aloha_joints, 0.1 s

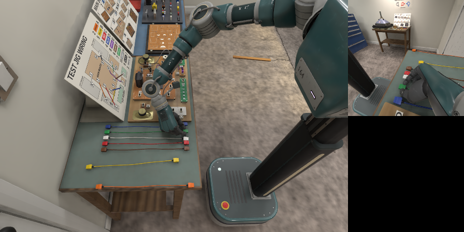R joints 60 35 -102 69 -49 67 115, 392 -81 795, -60 0 -80, 1 100 0, 4, tips 15 33 125, 16 59 126, 7 45 63, -10 42 56, -22 42 51. Torso joints 775. Base. Camera 455 369 1550, -3 -57 -82, -100 3 1
[1.054, 0.609, -1.772, 1.209, -0.848, 1.161, 2.014, 0.04, 0.015, 0.033, 0.125, 0.016, 0.059, 0.126, 0.007, 0.045, 0.063, -0.010, 0.042, 0.056, -0.022, 0.042, 0.051, 0.775, 0.000, 0.000, 0.000]

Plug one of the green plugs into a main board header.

[1.062, 0.624, -1.774, 1.237, -0.851, 1.155, 2.027, 0.00, 0.016, 0.047, 0.121, 0.018, 0.046, 0.121, 0.006, 0.045, 0.063, -0.011, 0.043, 0.056, -0.022, 0.042, 0.051, 0.775, 0.000, 0.000, 0.000]
